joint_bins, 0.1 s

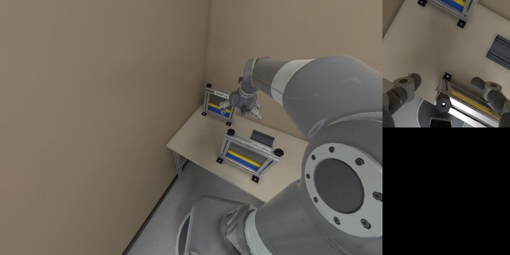R joints 35 -6 38 115 -9 56 70, 548 46 369, 36 3 -93, 10 -100 0, 79, tips 0 -52 176, 30 124 157, 0 50 178, -30 124 157. Torso joints 805. Base. Camera 16 172 821, 64 12 -76, 19 -98 0

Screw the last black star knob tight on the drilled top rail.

128 128 128 127 129 126 128 134 128 128 128 128 128 128 128 128 128 128 128 128 128 128 128 128
